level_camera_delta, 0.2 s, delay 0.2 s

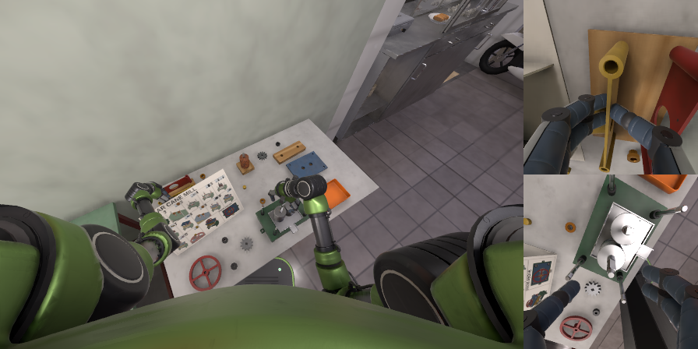R 91 732 277, -2 100 -2, 88 0 -47, 71, tips 0 -45 145, 12 44 147, -12 44 147. L -525 945 392, 26 97 5, -53 10 84, 0, tips 0 6 144, 12 -8 146, -12 -9 146. Base. Head 0 60. Camera 1024, 0 87 50, 100 0 0

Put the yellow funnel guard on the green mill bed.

R500500500500500500501t500500500i500500500m500501500 L498488502509497488500t500472482i500526486m500525486 B500500500 E500500
